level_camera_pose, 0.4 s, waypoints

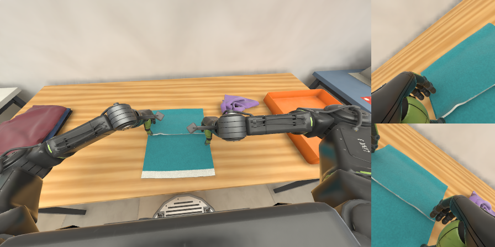R 86 459 290, -7 100 -3, -7 3 100, 53, tips 15 13 124, 21 80 125, 4 81 125, -12 82 122, -28 82 109. L -158 468 340, 7 100 -1, 3 -1 -100, 51, tips 15 -18 124, 21 -83 126, 4 -84 125, -13 -84 122, -28 -84 110. Base. Head -5 52. Camera 527, 0 79 62, 100 0 0
R521615322493600497493503600053t500500500i500500500m500500500r500500500l500500500 L460617335507600499503499400051t500500500i500500500m500500500r500500500l500500500 B500500500 E500500

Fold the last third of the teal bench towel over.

R522617322493600502496498600038t500507500i500492500m500492500r500492500l500492500 L460617325507600503504502400036t500486498i500509499m500506499r500508500l500507500
